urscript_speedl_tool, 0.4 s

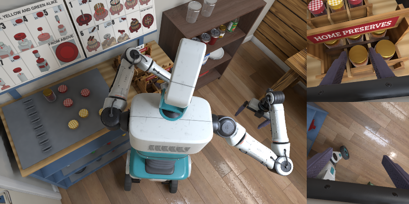R 619 1047 476, 0 100 0, 84 0 -54, 128. L 138 1120 756, -30 76 57, 88 0 47, 57. Base. Camera 2054, 7 88 48, 100 -8 0

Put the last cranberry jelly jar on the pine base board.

speedl(in_tool([0.000, 0.000, 0.000, 0.00, 0.00, 0.00]), a=5) # right
rq_move(0) # right
speedl(in_tool([0.010, 0.000, -0.055, 0.00, 0.00, 0.00]), a=5) # left
rq_move(141) # left
set_base([0.000, 0.000, 0.000])
